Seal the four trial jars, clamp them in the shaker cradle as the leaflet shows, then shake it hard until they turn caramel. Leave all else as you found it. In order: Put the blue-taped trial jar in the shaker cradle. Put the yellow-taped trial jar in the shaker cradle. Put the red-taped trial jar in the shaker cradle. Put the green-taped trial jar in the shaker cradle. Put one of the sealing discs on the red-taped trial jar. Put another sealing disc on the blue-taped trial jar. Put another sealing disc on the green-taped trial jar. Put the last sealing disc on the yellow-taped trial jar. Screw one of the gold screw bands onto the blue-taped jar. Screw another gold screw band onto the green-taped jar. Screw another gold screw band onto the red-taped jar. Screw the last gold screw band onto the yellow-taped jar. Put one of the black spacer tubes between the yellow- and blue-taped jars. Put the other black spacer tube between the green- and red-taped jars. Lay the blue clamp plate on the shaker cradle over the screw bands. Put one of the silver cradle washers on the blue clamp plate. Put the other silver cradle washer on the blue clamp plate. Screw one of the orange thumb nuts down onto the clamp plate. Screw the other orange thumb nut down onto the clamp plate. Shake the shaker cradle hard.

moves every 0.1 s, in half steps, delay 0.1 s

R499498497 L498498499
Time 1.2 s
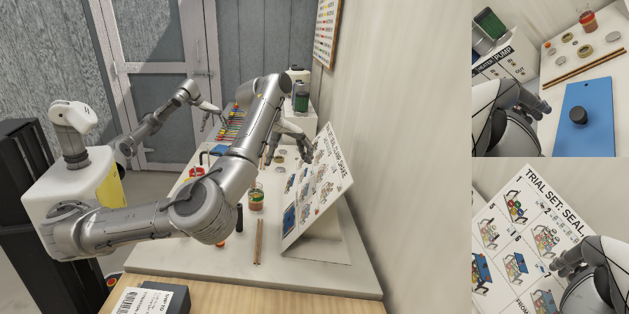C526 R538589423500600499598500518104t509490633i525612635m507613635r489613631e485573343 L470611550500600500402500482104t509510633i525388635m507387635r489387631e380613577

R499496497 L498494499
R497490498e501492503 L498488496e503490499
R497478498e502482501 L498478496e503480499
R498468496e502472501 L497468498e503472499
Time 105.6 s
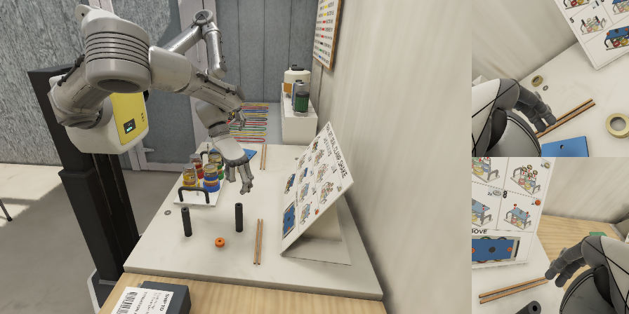C526 R500601411500600500554500416068t512509634i526594635m507593635r489544571e453508369 L493599524499600498400499506061t512488634i525411635m507410635r489457571e462494593

R503536606 L528490561504410500500e519504475
R502538609 L534488574504424500500e502506504
R502538613 L540484592502458498500e470510546
R504536612 L543480603e442524584
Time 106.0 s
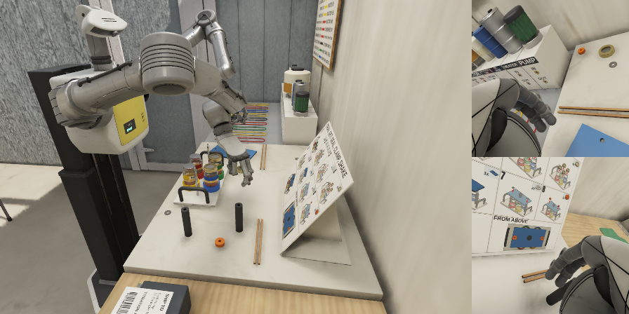C526 R501609433499600500554500416068t512509634i526594635m507593635r489544571e467515388 L499598537499600499417499444061t512488634i525411635m507410635r489457571e464494591

R502536613 L544478607e431536595
R501538607 L543478605502500500500e436536581
R503536606 L545476603e438530564
R505536606 L545478603e441532558
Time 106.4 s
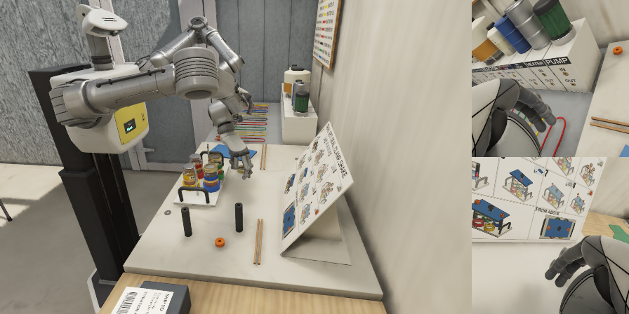C526 R502617456499600499554500416068t512509634i526594635m507593635r489544571e477523409 L508594558500600499424499435061t512488634i525411635m507410635r489457571e450500610

R505532606 L541482606e444540553
R506532608 L535486600
R503532606 L526490579
R502532598 L518490550501500496500
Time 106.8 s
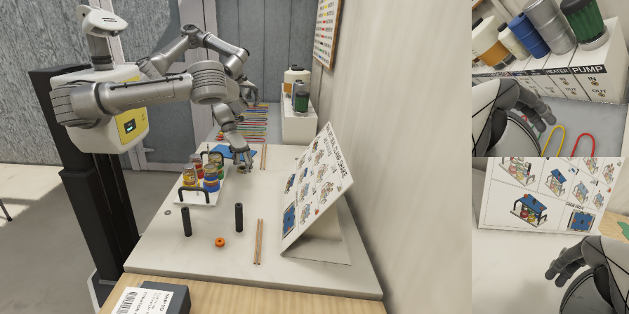C526 R504626482499600499554500416068t512509634i526594635m507593635r489544571e480533431 L518590583499600499424499435061t512488634i525411635m507410635r489457571e437507621

R504528578 L509492521
R503520554
R501508524
R500500504
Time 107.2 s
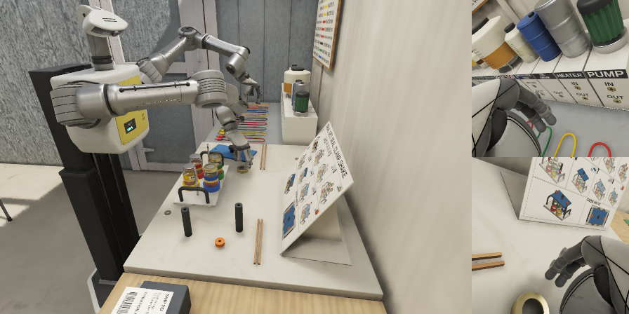C526 R505632500499600499554500416068t512509634i526594635m507593635r489544571e478540448 L521589590500600499424500435061t512488634i525411635m507410635r489457571e434509623

hold
hold
hold
hold
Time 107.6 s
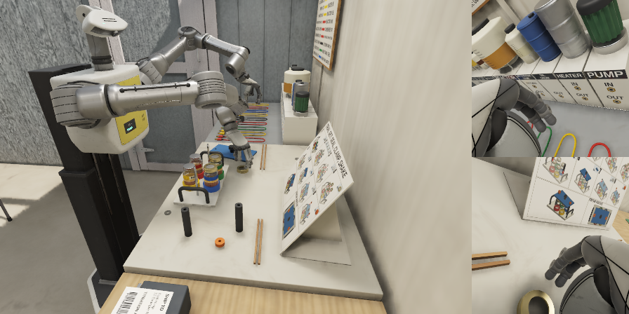C526 R505632500499600500554500416068t512509634i526594635m507593635r489544571e478541448 L521589590501600500424500435061t512488634i525411635m507410635r489457571e434509623

R497498494 L498496496
L497496494
L497496494
hold
hold
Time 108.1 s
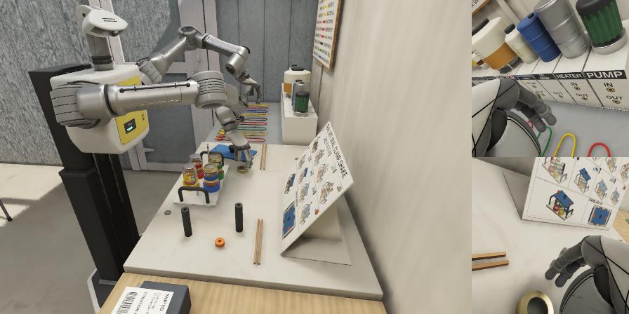C526 R505632500500600500554500416068t512509634i526594635m507593635r489544571e478541448 L521589590501600500424500435061t512488634i525411635m507410635r489457571e434508623

R498510496t501504500i500496500m500497500 L500468496t500503500i500497501m500497501
R500522496t501506500i500494500m500495500 L505438491500502500500t499504500i500496501m500496501
R498526496t501506500 L518414480500506500500
R498524496t501505500i500495500m500495500 L532406466500510500500i500499500m500498500
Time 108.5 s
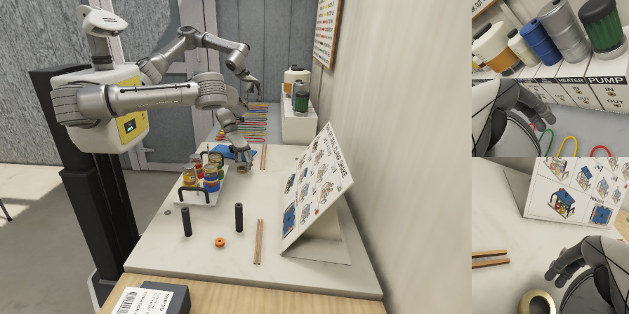C526 R505635500499600500554500416063t512512634i526590635m506591635r489544571e478542448 L521583589501600500424500435066t512490634i525408636m507408636r489457571e433508623

R498516496t501504500i500495500m500495500 L548412450500514500500e540464465
R498510496t501504500i500495500m500495500 L561428440500518500500e553462453
R498504498t501504500i500495500m500495500 L570448431502520500500
Ri500496500m500495500 L574466428500522500500
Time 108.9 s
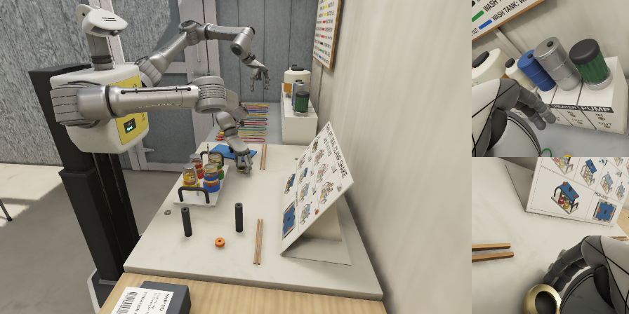C526 R505639499499600500554500416051t513517633i526584635m506585635r489544571e478545449 L531566580500600499418500443069t512492634i525407636m507406636r489457571e439501617

Rt500498500i500501500m500496500 L577478424500524500500
Ri500501500m500499500 L581486423500524498500
R498498498t501516498i499493499m500494498r500500499 L583496421500524496500
Rt503533493i498484498m500486496r500500497 L585506423500524496500e574510434
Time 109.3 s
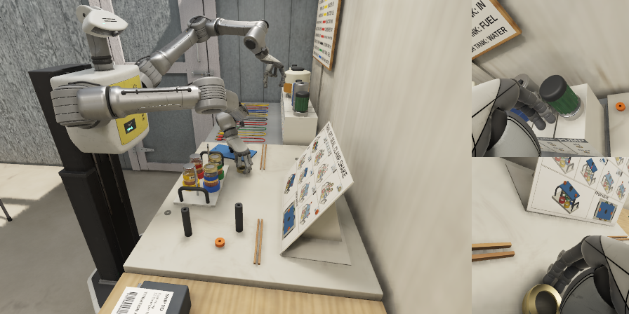C526 R505639500499600500554500416050t513516634i526583635m506581635r489544571e478545449 L547561565499600500410499457069t512492634i525407636m507406636r489457571e454498605

Rt504544486i498478495m500480493 L583516425500524498500e574518432
R496494499t504541486i498478495r500500497 L580526428500522498500
R496470497t504542485i498476494m499478492r500500497 L576544432498522496500
R494438497500496500500t504542485i497476494r500500497 L571558437498520496500
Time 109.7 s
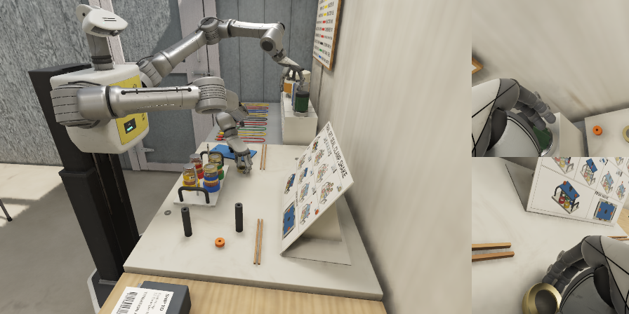C526 R505639499499600500554500416044t514521634i526581635m507580635r489544568e478545449 L565564549499600500404499473069t512492634i525407636m507406636r489457571e469501591

R485408494500486500500t504542485r500500497 L561574444500518496500
R475392491500472500500t504542485r500501497 L552584449500516498500
R460390485500450500500t504542485r500501497 L541594459500512498500
R445398483500428500500t504542485r500501497 L534602465500510496500
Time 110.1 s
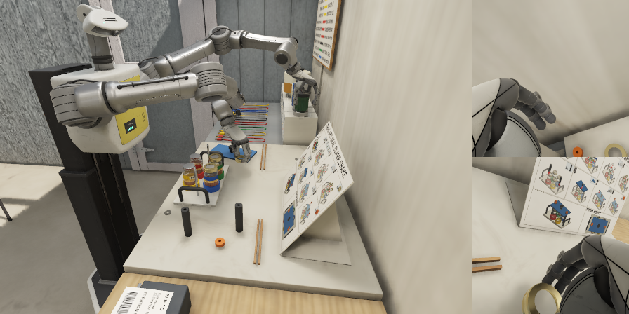C526 R502622498500600500563500422043t514521634i526581635m506580635r489544564e478531444 L579578537499600500401499486069t512492634i525407636m507406636r489457571e481512580

R435416480498414500500t504542485 L527610472500508496500
R429436477498408502500t504542485r500501498 L522614479500508496500
R427454477498406502500t504542485 L516616484500506498500
R424466475500404502500t504542485m500479493r500502499 L513614488500504498500e522576467
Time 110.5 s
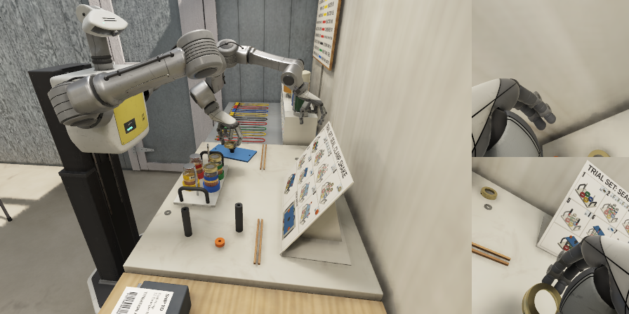C526 R490605495500600500595500469043t514521634i526581635m506580635r489545561e475512429 L586600531500600500400500493069t512492634i525407636m507406636r489457571e488527573

R425476477500404502500t504542485 L507608491
R423482477500406502500t504542485 L501600494
R425490477500406502500t504542485 L498586498500500498500
R425498479500406502500t504543485e472494407 L496568500
